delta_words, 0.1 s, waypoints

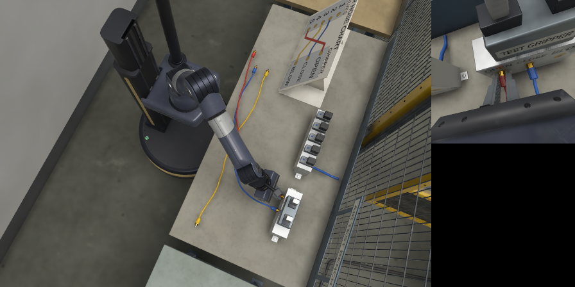R 208 1383 192, 56 80 -24, -39 0 -92, 13. Base. Camera 2292, -2 96 28, 100 3 0

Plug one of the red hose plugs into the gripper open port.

R right 3 near 1 tipaway 0 open 10 B500500500
